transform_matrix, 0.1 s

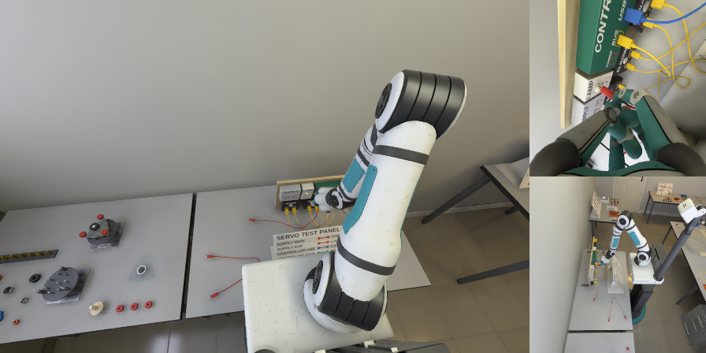R 455 -136 1047, 48 4 -88, -71 60 -36, 17, tips 0 32 87, 5 -5 143, -8 -8 126, -6 3 143, 18 4 103. Base. Camera 15 175 1875, 59 -9 -80, -14 -99 0
matrix: -0.517 -0.712 0.475 0.455 -0.797 0.603 0.036 -0.136 -0.312 -0.360 -0.879 1.047; gripper: 0.017; thumb: 0.000 0.032 0.087; index: 0.005 -0.005 0.143; middle: -0.008 -0.008 0.126; ring: -0.006 0.003 0.143; little: 0.018 0.004 0.103
base: 0.000 0.000 0.000

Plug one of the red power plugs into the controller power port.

matrix: -0.549 -0.668 0.502 0.456 -0.779 0.627 -0.016 -0.164 -0.304 -0.400 -0.865 1.016; gripper: 0.025; thumb: 0.000 0.028 0.100; index: -0.011 0.005 0.129; middle: -0.013 -0.018 0.111; ring: 0.008 -0.010 0.128; little: 0.020 0.006 0.093
